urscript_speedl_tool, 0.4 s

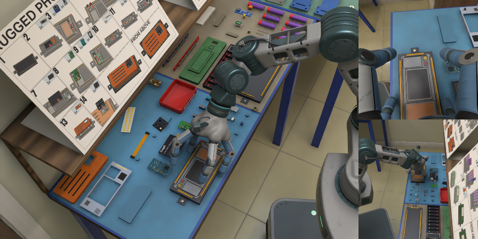R -29 994 564, -38 77 -52, -25 46 86, 130, tips 0 -66 158, 66 0 158, 0 84 153, -80 0 154. Base. Camera 1061, -6 81 58, 100 8 0

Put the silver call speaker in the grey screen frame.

speedl(in_tool([-0.021, 0.018, -0.039, -0.04, -0.03, -0.01]), a=5)
rq_move(104)
set_thumb([0.000, 0.028, 0.000])
set_index([-0.031, 0.000, 0.000])
set_middle([0.000, -0.038, 0.005])
set_ring([0.034, 0.000, 0.004])
set_base([0.000, 0.000, 0.000])
